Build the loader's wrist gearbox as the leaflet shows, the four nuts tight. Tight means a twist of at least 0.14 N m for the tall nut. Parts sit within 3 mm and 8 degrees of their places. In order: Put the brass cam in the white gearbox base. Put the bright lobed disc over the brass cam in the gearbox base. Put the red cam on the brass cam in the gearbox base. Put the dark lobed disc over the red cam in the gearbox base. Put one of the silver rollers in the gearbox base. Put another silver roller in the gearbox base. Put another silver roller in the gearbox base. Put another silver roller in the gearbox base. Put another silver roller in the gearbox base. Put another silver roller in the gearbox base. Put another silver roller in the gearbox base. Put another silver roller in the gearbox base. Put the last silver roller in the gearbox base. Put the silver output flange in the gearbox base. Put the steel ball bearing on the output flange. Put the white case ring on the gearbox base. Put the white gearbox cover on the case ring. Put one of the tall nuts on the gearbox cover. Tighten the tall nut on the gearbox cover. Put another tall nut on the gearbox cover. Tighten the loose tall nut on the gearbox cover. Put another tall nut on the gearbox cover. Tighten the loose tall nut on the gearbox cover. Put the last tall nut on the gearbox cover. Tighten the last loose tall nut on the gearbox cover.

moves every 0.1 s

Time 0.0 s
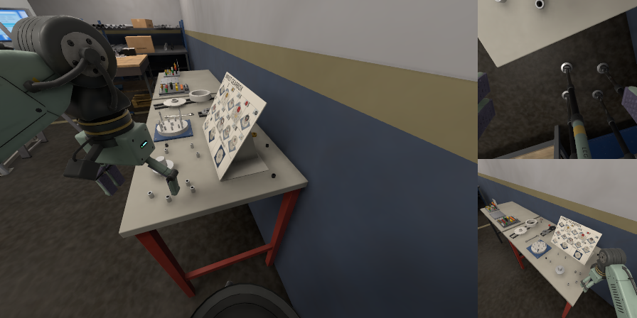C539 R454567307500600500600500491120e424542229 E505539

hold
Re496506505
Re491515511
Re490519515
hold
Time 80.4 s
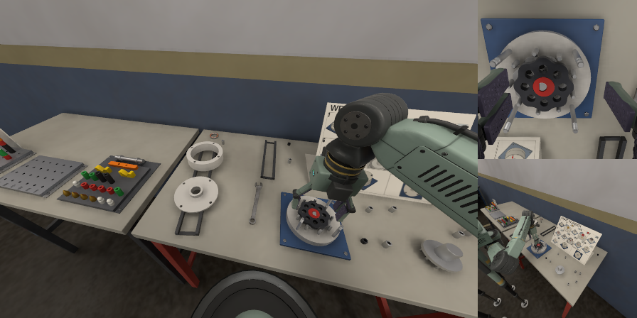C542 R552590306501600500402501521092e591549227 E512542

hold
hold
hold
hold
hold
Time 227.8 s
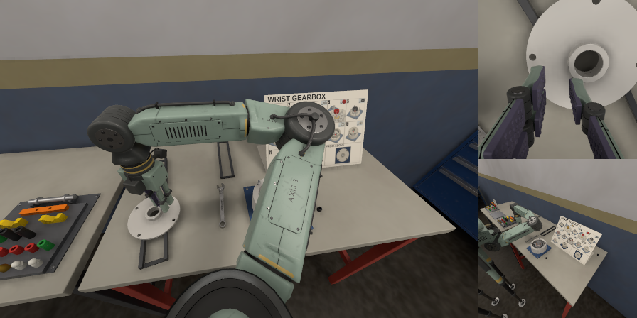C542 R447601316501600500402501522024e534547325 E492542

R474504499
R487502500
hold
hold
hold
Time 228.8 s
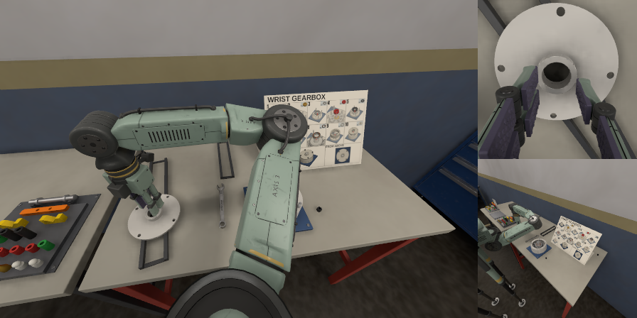C542 R437604316500600500402500522038e526550329 E492542

R500508499
R500510499
R500511499
R500511499
R500509499
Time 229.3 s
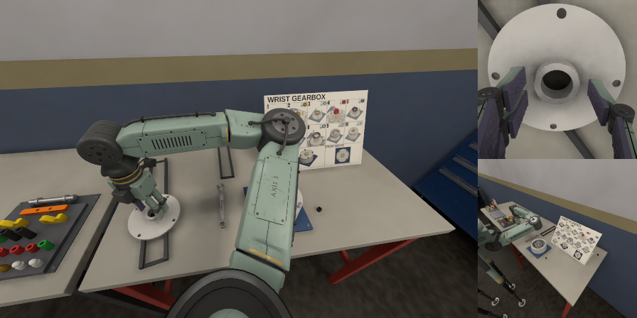C542 R437609315500600500402500522062e526552330 E492542

R500507499
R500505500
hold
hold
hold
R500500500500500500474
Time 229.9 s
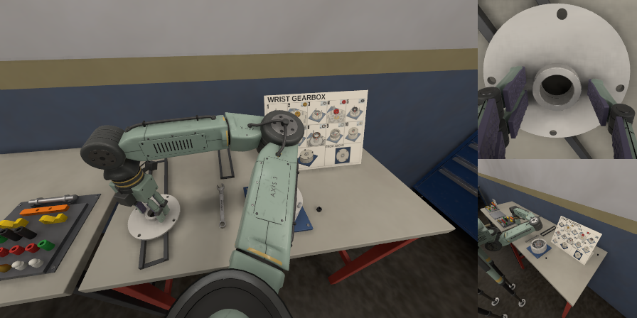C542 R437611315500600500402500522062e526554330 E492542

hold
hold
hold
hold
hold
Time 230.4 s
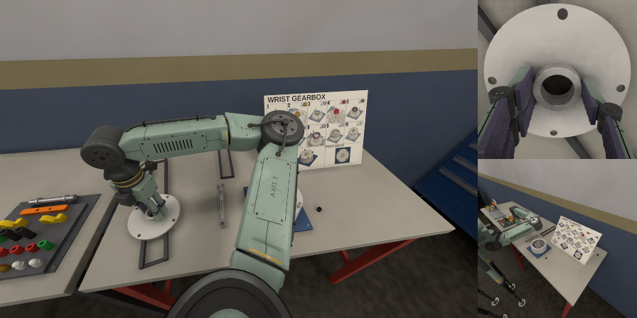C542 R437611315500600500402500522046e526554330 E492542

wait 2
R500499500
R500497500
R502490501e503494497
R505481502500501500500e506489494
R514473505500502500500e515489491
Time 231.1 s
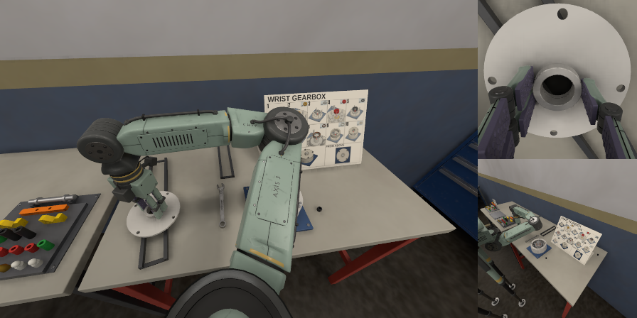C542 R438607315500600500403500522046e527551329 E492542

R527466511500504500500e528490486
R541462518500505500500e542492480
R553462523500506500500e548497475
R559468525500507499500e550502472
R562478523499508499500e549507470
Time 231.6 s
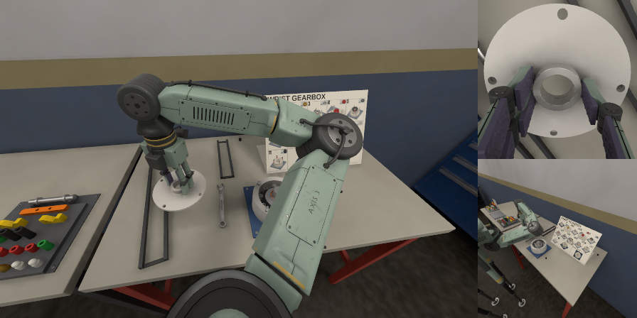C542 R460590325499600500405499531046e548549318 E492542

R561490522500508499500e548500462
R561499523500508499500e545498458
R563504525500508499500e540505460
R561506526500508500500e533502460
R561505528500508500500e527499462
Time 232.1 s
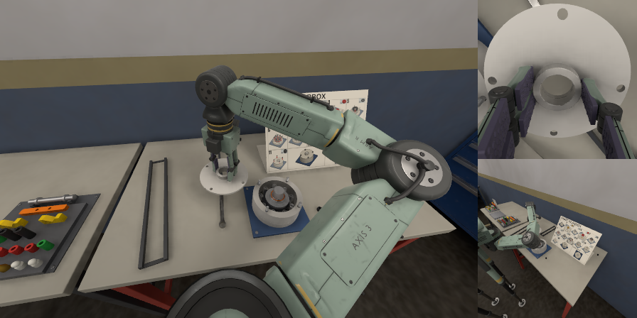C542 R494589339499600500411499546046e570551298 E492542

R559501526500507499500e521501469
R553500523500507499500e516505477
R547500519500506499500e511497478
R536497514501505499500e507489479
R521493507e502488487
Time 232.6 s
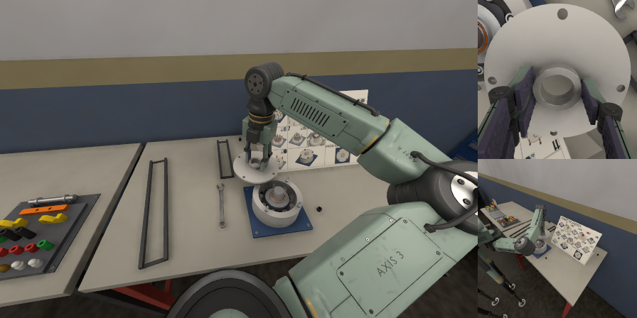C542 R518589348500600500416500555046e578550284 E492542

R508493503e500494495
R502496501500500500500e499497499
hold
hold
hold
R501500497
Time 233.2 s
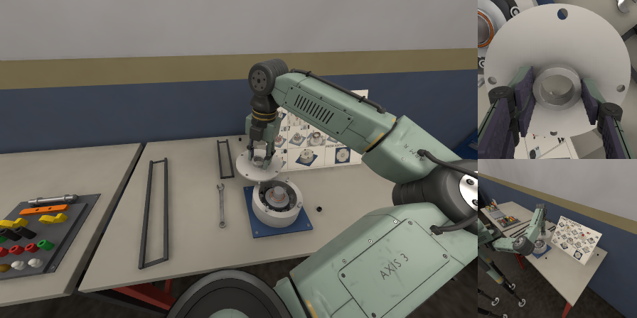C542 R519588349500600500416500555046e578548283 E492542

R504500493
R509500484
R513499474
R519499463e515505463
R522499458e514503455
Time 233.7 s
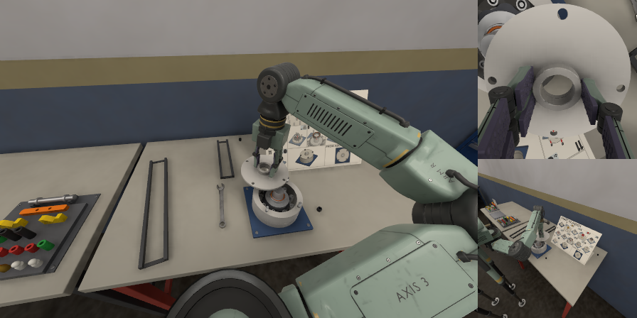C542 R525588338500600500416500555046e583551273 E492542

R522500460499500499500e510494450
R518500468e505491457
R511503480e503496472
R506506489e503503486
R502504496e502503495
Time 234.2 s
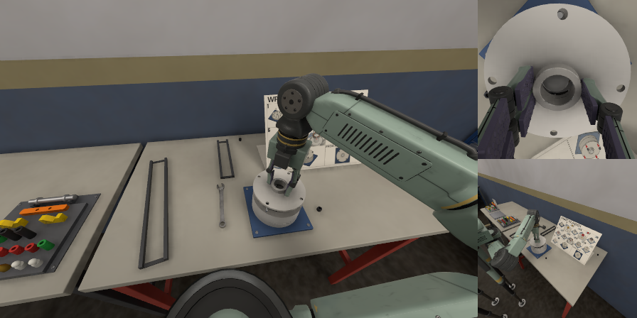C542 R532589325501600500417500555046e586550255 E492542

Re501500498
hold
hold
R500500500
R500501501
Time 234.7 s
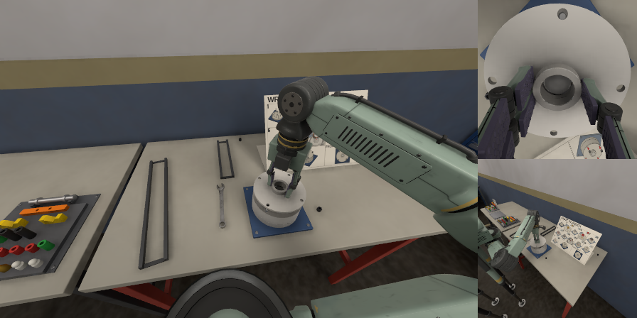C542 R533590324501600500416501555046e586550255 E492542

R501502501
R501503501
R500504500
R499504500
R499504500
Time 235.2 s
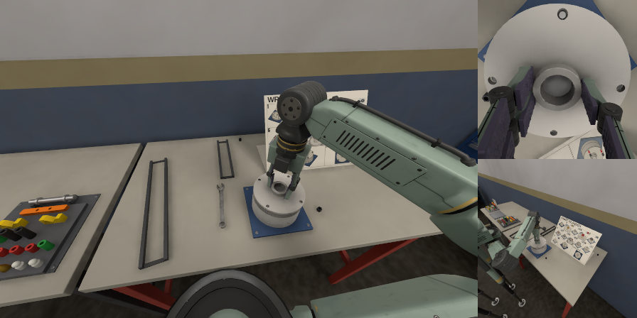C542 R533593324501600500417501555046e586551255 E492542

R499504500
R499504500
R499505500
R499506500
R499506500
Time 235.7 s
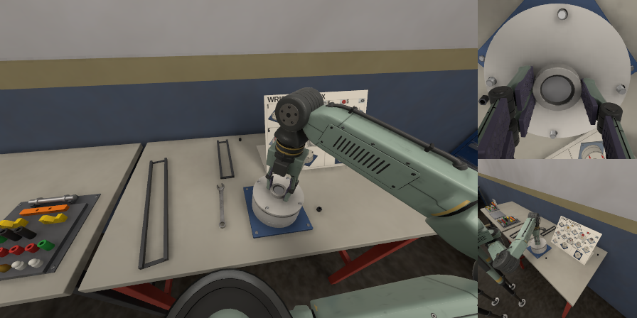C542 R533595324501600500416501555046e587553255 E492542

R499505500e501501498
R499505500e501500497
R499507499
R500499500500500500500
hold
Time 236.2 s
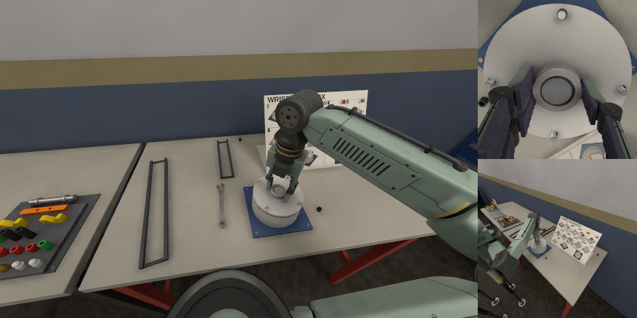C542 R533596324501600500417501556046e587553255 E492542

hold
R499499500
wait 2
R499499500
R499500499
hold
R500500499
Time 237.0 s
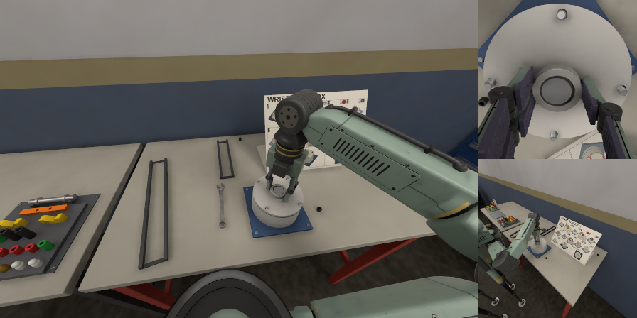C542 R533596324501600500417501556046e587553255 E492542

R501500499
hold
R501500499
R501501499
R500502499
R500504499
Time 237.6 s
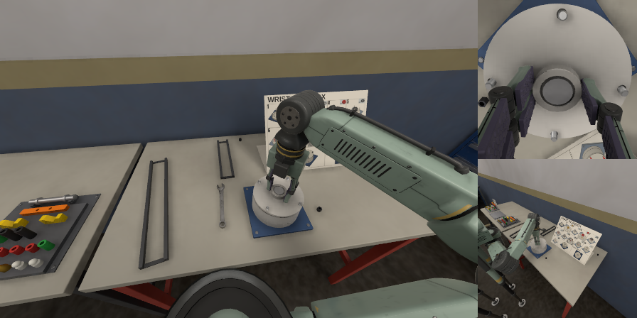C542 R533596324501600501417500555046e587553254 E492542

R500505499
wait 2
R501504499
R501502499
R501501500
R501501501
hold
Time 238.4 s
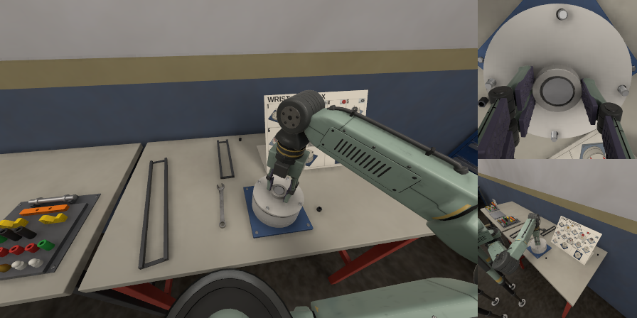C542 R533596324500600500417500555046e587554254 E492542

R501501501
R501502500
R500504500
R500503499
hold
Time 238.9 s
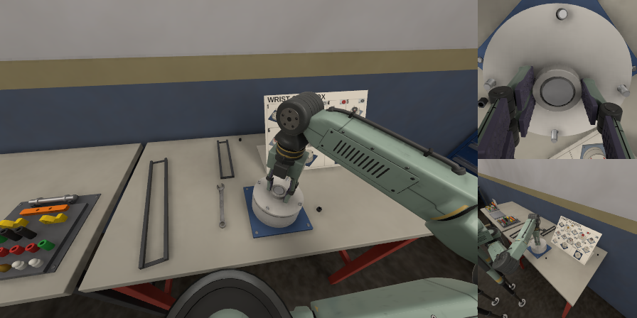C542 R533597325501600501417500556046e587554255 E492542

hold
R500502499
R500501499500500500500
R500501500500501500500
R500502500500502500500
R500502500499502500500
R500502500499502500500
hold
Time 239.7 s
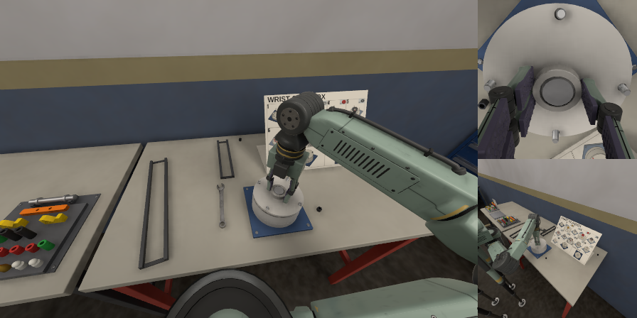C542 R533597325500600500418500558046e587554255 E492542

R500503499500499500500
R500504499
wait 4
R500503499
R500502499
hold
R499502499
R499502500
R500502500
R501502500
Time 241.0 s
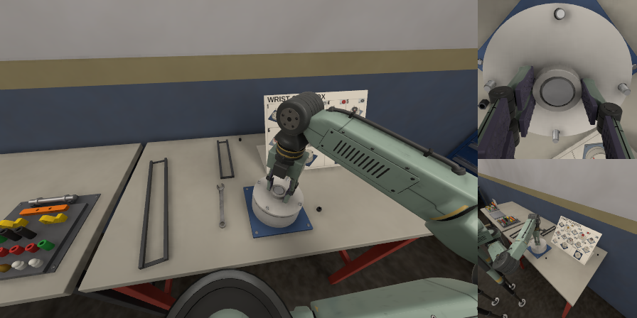C542 R533597325500600500418500558046e587554255 E492542

hold
R501502499
hold
R502502498
R501502498
R500501497
R500502497
hold
R499502497
R498502497
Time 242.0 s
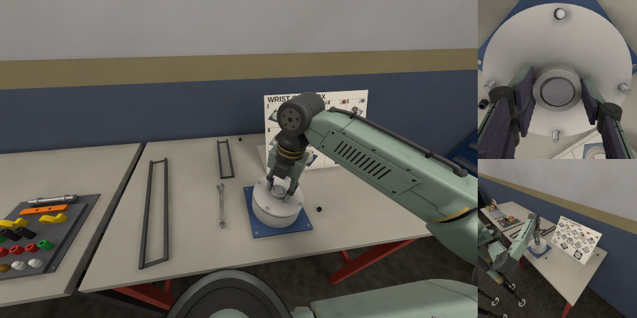C542 R533597324500600501418500558046e588555254 E492542

R498502498
hold
R497502499
R499500499
R500500499
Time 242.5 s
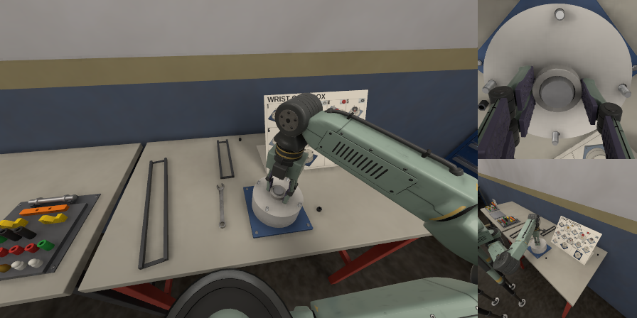C542 R533598324501600500418500558046e587555255 E492542

R500501499
R500502500500499500500
hold
R500502500500498500500
R500503500
R500503500500499499500
hold
